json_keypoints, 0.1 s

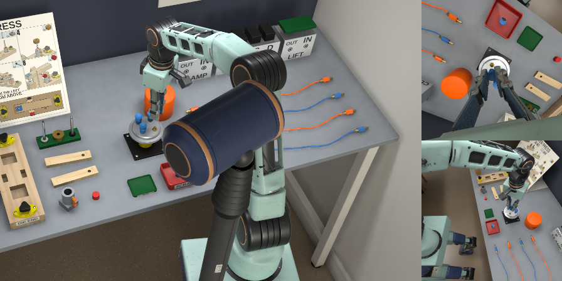R 482 181 1010, 0 0 -100, -85 52 0, 16. Base. Camera -798 423 2427, 62 -20 -76, -17 -98 12
{"arm": {"points": [481.6, 181.2, 1130.2, 496.8, 171.5, 1010.2, 466.4, 190.2, 1010.2]}, "base": [0.0, 0.0, 0.000]}

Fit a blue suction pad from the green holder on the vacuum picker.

{"arm": {"points": [481.4, 181.3, 1127.1, 490.0, 175.8, 1007.1, 473.0, 186.3, 1007.1]}, "base": [0.0, -0.1, 0.000]}
